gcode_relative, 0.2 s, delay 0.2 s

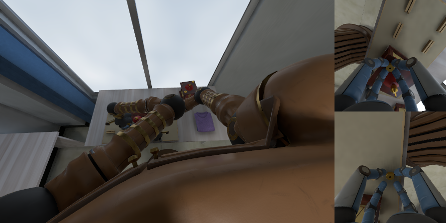R 365 -12 779, 0 0 -100, -44 90 0, 37, tips 0 -28 178, 29 0 179, -1 28 179, -28 1 179. L 506 173 951, 0 0 -100, 62 79 0, 20, tips 0 18 179, 19 0 179, 0 -21 178, -21 0 178. Camera 95 -24 1848, 41 -15 -90, -35 -94 0

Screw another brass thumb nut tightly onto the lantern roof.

T1 G91 G1 X0.0 Y0.0 Z0.0 A0.0 B0.0 C0.0 S37.3
T2 G91 G1 X0.1 Y-0.2 Z-0.7 A0.0 B0.0 C0.0 S5.3
